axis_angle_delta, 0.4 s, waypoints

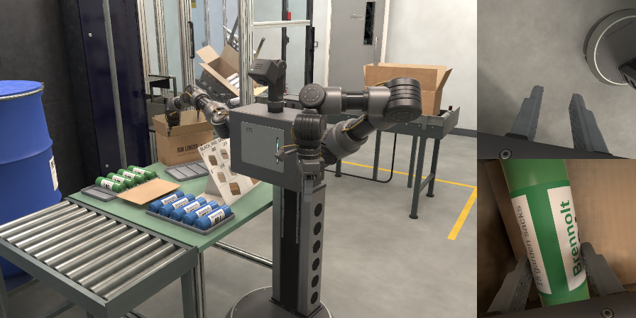R -130 -890 97, -2 -10 -99, -97 23 0, 53. L 362 365 321, 0 0 -100, -70 -71 0, 30. Base. Camera 1319 1008 826, -68 -65 -32, -69 73 -2

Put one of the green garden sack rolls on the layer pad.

right position: -0.2 0.1 -0.2; gripper: 6.8
left position: 0.0 0.1 0.0
base: 0.0 0.0 0.0
